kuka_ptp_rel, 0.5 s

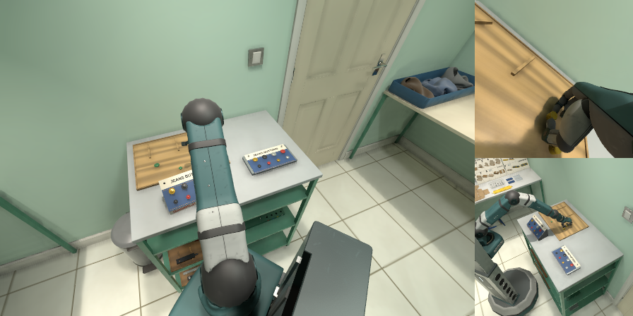R joints 47 52 86 5 0, 526 -482 9, 0 0 -100, 68 -74 0, 5, tips 18 31 107, 18 59 108, 6 43 73. Torso joints 655. Base. Head -60 46. Camera -20 103 748, 35 -60 -72, -87 -50 0

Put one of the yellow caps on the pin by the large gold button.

GRIP(0.0)
SET_thumb({thumb_x 0.9, thumb_y 4.4, thumb_z -1.4})
SET_index({index_x 0.9, index_y -3.5, index_z -1.5})
SET_middle({middle_x 0.1, middle_y 0.1, middle_z -3.9})
